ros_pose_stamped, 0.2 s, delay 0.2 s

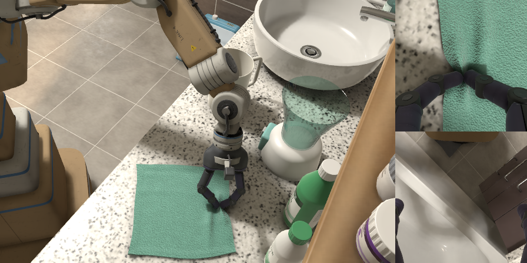R 347 5 948, 0 0 -100, 0 100 0, 126, tips 0 -74 146, 0 74 147. L 482 604 854, 43 -11 -90, -23 -97 1, 0, tips 0 11 143, 0 -6 142. Camera 827 410 1583, -59 21 -78, 25 97 7
right_pose: {position: {x: 0.3467, y: 0.0049, z: 0.9479}, orientation: {x: 0.000, y: -1.000, z: 0.001, w: 0.001}}
right_gripper: {position: 0.1261}
right_thumb: {thumb_x: 0.0000, thumb_y: -0.0744, thumb_z: 0.1461}
right_index: {index_x: 0.0000, index_y: 0.0736, index_z: 0.1467}
left_pose: {position: {x: 0.4823, y: 0.6043, z: 0.8542}, orientation: {x: 0.968, y: -0.113, z: 0.224, w: 0.030}}
left_gripper: {position: 0.0000}
left_thumb: {thumb_x: 0.0000, thumb_y: 0.0106, thumb_z: 0.1429}
left_index: {index_x: 0.0000, index_y: -0.0057, index_z: 0.1417}

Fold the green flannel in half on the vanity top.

right_pose: {position: {x: 0.3471, y: 0.0054, z: 0.9477}, orientation: {x: 0.000, y: -1.000, z: 0.000, w: 0.001}}
left_pose: {position: {x: 0.4811, y: 0.5975, z: 0.8727}, orientation: {x: 0.968, y: -0.113, z: 0.223, w: 0.029}}
left_thumb: {thumb_x: 0.0000, thumb_y: -0.0131, thumb_z: 0.1296}
left_index: {index_x: 0.0000, index_y: 0.0265, index_z: 0.1209}
